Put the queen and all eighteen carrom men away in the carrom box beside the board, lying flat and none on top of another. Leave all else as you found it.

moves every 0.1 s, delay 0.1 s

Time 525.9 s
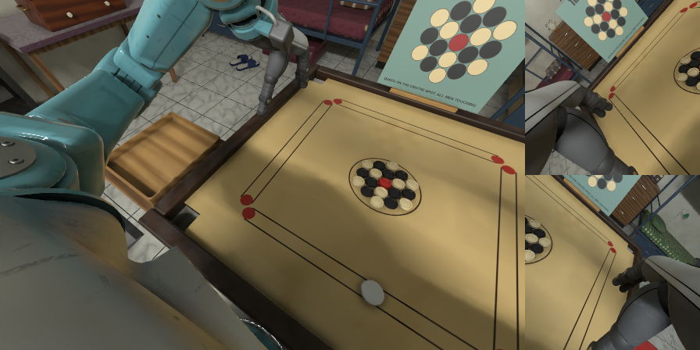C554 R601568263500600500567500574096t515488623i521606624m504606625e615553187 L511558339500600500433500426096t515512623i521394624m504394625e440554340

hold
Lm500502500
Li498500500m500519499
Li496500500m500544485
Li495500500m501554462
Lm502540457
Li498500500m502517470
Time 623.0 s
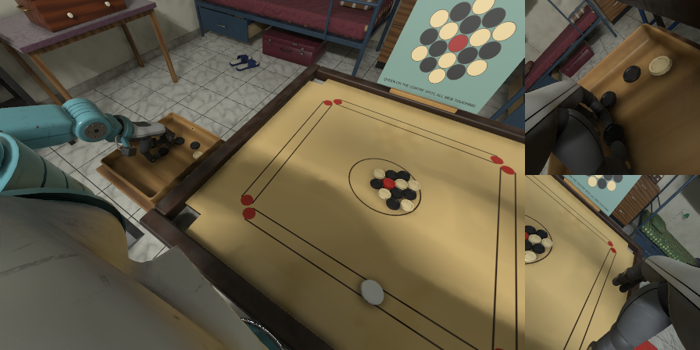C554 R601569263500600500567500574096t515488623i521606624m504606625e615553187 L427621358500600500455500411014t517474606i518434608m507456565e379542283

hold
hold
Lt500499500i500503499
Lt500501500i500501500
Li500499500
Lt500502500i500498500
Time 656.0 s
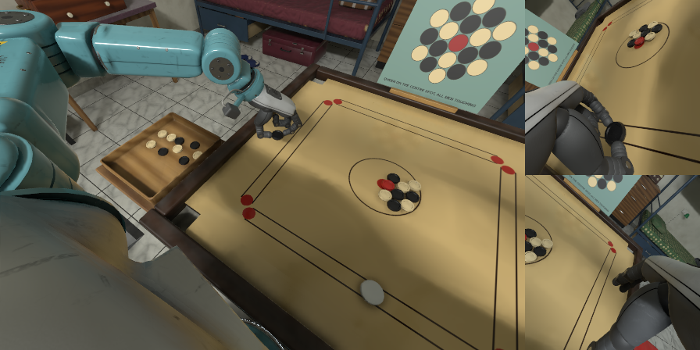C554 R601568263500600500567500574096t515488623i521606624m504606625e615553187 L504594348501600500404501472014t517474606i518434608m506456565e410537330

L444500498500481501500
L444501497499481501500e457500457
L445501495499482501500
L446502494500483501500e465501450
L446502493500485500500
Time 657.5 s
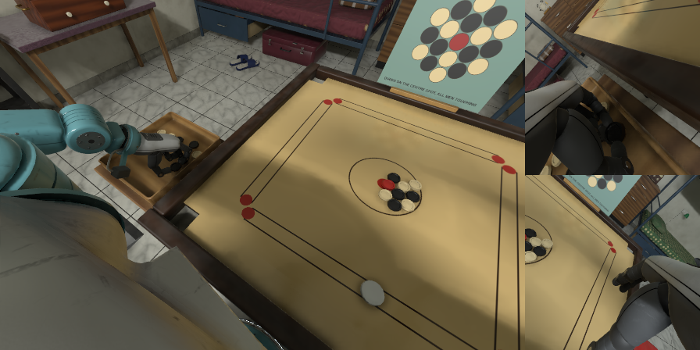C554 R601567263500600500567500574096t515488623i521606624m504606625e615553187 L442617339500600500430500429014t517474606i518434608m506456565e377537279

L500510500
L500506500
L500503501
hold
hold
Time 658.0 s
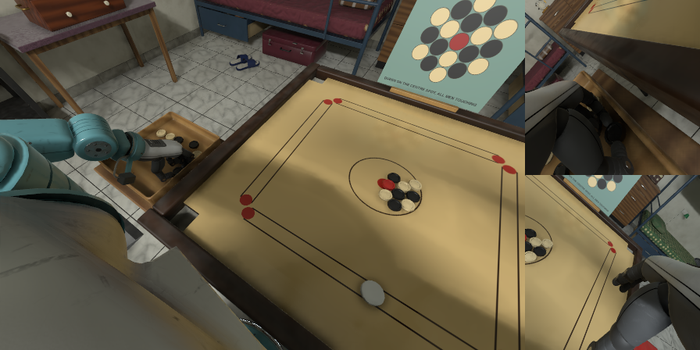C554 R601567263500600500567500574096t515488623i521606624m504606625e615553187 L442620339500600500430500429014t517474606i518434608m506456565e378539279

hold
Lt500499500i500503499
Lt500501500i500501500
Li500499500
Lt500502500i500498500
Lt500502500i500497500
Lt500503500i500497500
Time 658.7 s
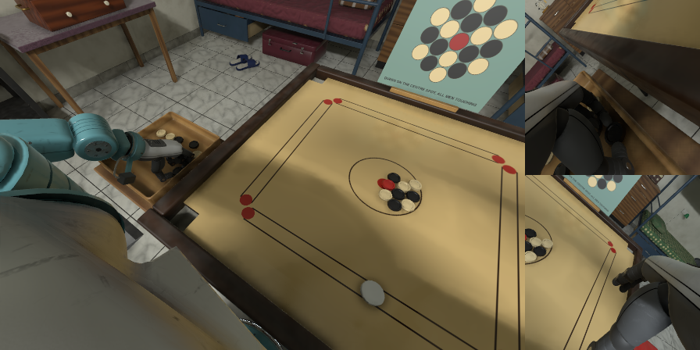C554 R601567263500600500567500574096t515488623i521606624m504606625e615553187 L442620339500600500430500429017t517476607i518432608m506456565e378539279

Lt499503500i499496500
Li499496500
hold
Li500498500
hold
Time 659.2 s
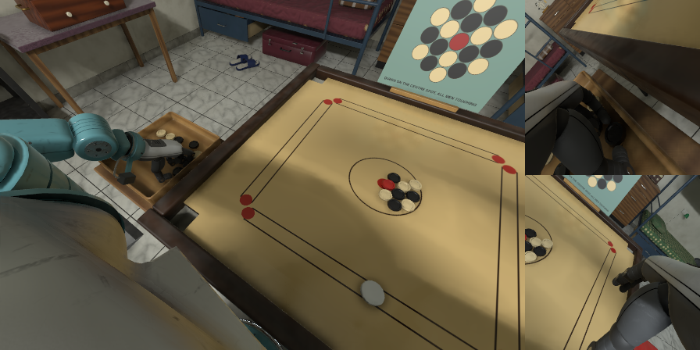C554 R601567263500600500567500574096t515488623i521606624m504606625e615553187 L442620339500600500430500429023t516479607i517427607m506456565e378539279

hold
L500497500
L500493500
L500486499i500501500m500501503
L500479500m500500506
L501472500m500500506e498489492
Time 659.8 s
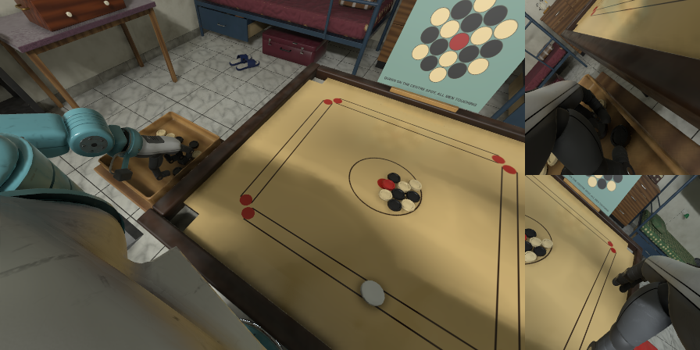C554 R601567263500600500567500574096t515488623i521606624m504606625e615553187 L442614339500600500430500429022t516479607i517427607m506456568e377536278

L504466501m500500505
L513462505m500500504
L524463508500501500500
L537471511500503500500e506505533
L547481512500505500500
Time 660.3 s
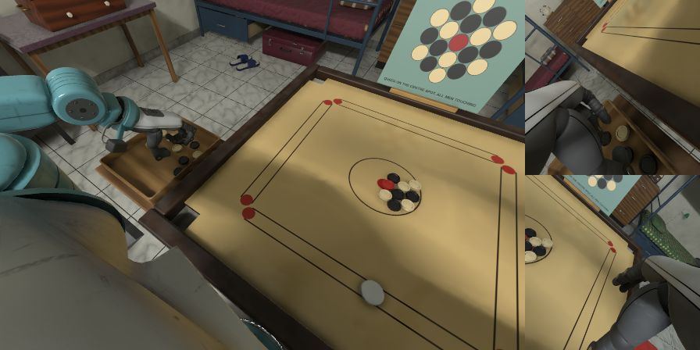C554 R601568263500600500567500574096t515488623i521606624m504606625e615553187 L452597342500600500429500430022t516479607i517427607m506456574e378534284

L552488513500507500500
L553493511500508500500t500502500i499498500
L553496509501509500500
L553498507501511499500
L554499506500512499500i500499500
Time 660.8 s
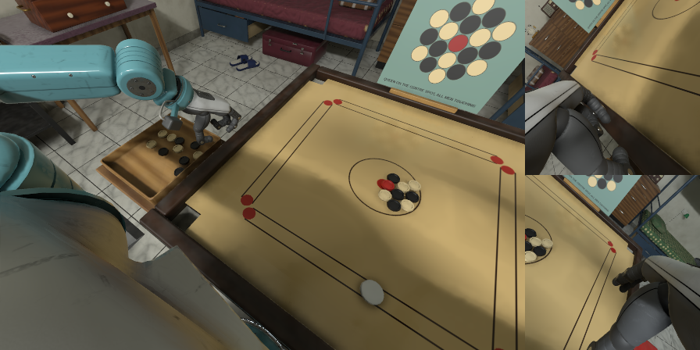C554 R601569263500600500567500574096t515488623i521606624m504606625e615553187 L480594348500600500419500442025t516481607i516426607m506456574e392536313

L554500505500513500500
L554500503500514500500
L554500501500514499500
L554500499501514499500
L554500497501514499500
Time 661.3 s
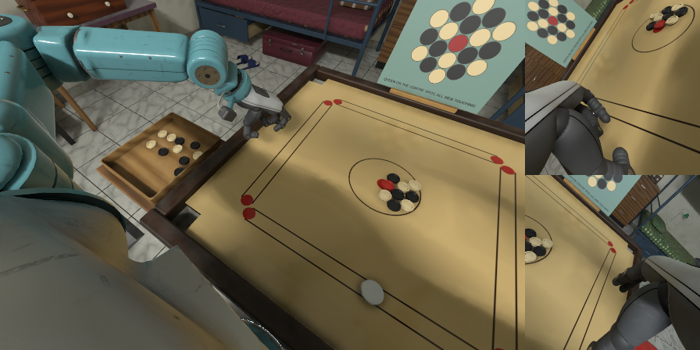C554 R601569263500600500567500574096t515488623i521606624m504606625e615553187 L509594349500600500407500464025t517481607i516425607m506456574e415538333

L554499495500514500500e549499523
L553499493500514500500
L553500492501513499500
L553502490501512499500
L553502488500511499500e552500507
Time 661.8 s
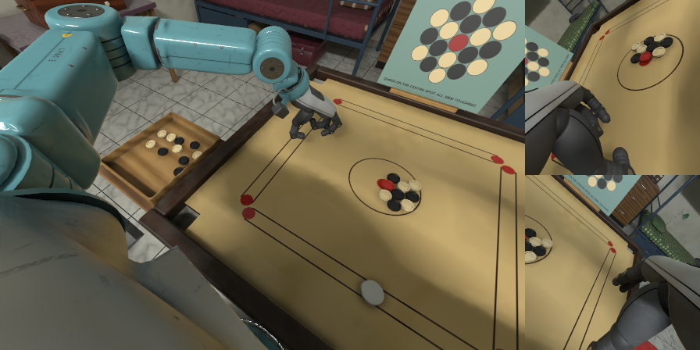C554 R601568263500600500567500574096t515488623i521606624m504606625e615553187 L537594346500600500401500488025t517481607i516425607m506456574e442538342

L553501486500510500500
L551500485500509500500
L550501483500507499500
L550503481501504499500
L549505480501503499500e549502488
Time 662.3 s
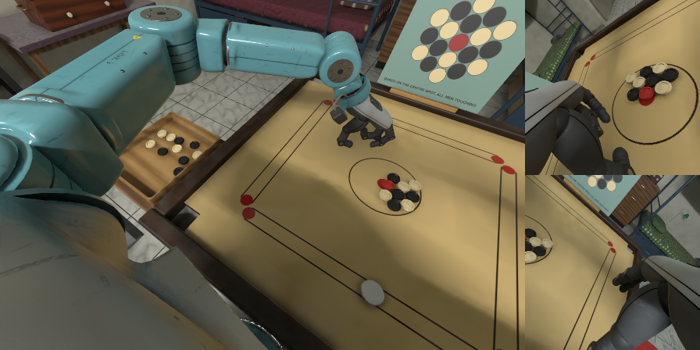C554 R601568263500600500567500574096t515488623i521606624m504606625e615553187 L564594337499600500400499502025t517481607i516425607m506456574e469539341

L546508480
L540512482
L529519486
L518523491
L509523496
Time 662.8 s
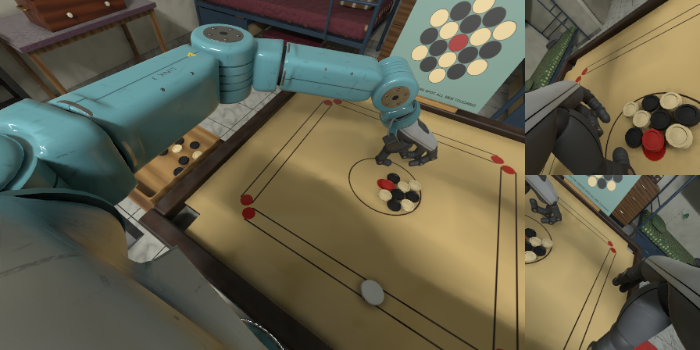C554 R601568263500600500567500574096t515488623i521606624m504606625e615553187 L582601329500600500400500504025t517481607i516425607m506456574e486542335

L503520499
L500516500
L500513500500500500500
L500510499
L500508499
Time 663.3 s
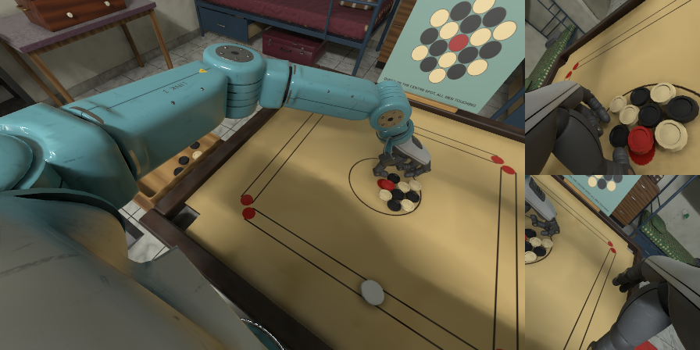C554 R601568263500600500567500574096t515488623i521606624m504606625e615553187 L583610328500600500400500504025t517481607i516425607m506456574e489549332

L500505500
L500504500e501498500
hold
hold
L500501500
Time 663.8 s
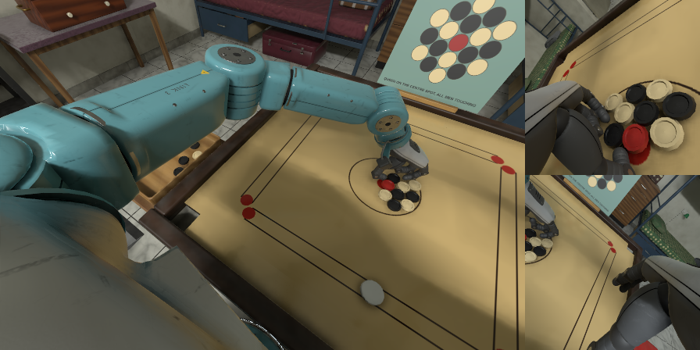C554 R601568263500600500567500574096t515488623i521606624m504606625e615553187 L584612328500600500400500504025t516481607i516425607m506456574e489548332

Lt500496500i500505501
hold
Li501505500
Li501505500
Lt501498500i501505500
Lt501497500i501505501
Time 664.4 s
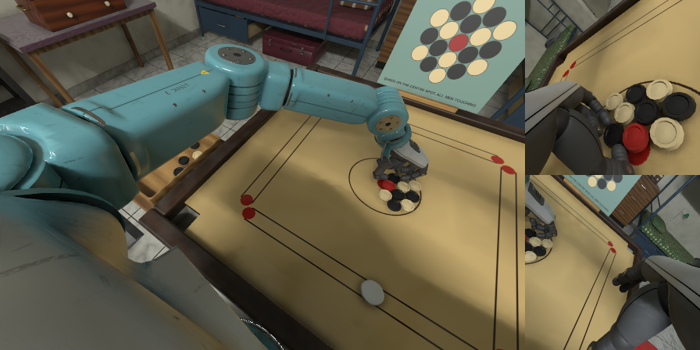C554 R601568263500600500567500574096t515488623i521606624m504606625e615553187 L584612328500600500400500504017t517477607i518433607m506456574e489549332

Lt501497500i500505501
Lt500500499i500501499
Lt500498498i500502498m500500497
hold
L500499500t500496499i500504499m500500497
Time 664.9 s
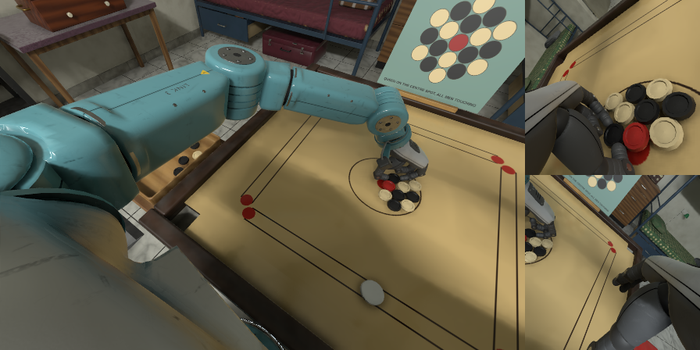C554 R601568263500600500567500574096t515488623i521606624m504606625e615553187 L583612328500600500400500504015t517475606i518434607m506456572e489549332

L500495500m500500497
L500492500m500500497
L501490500t500498499m500500497
L500489500
L500487499m500500497
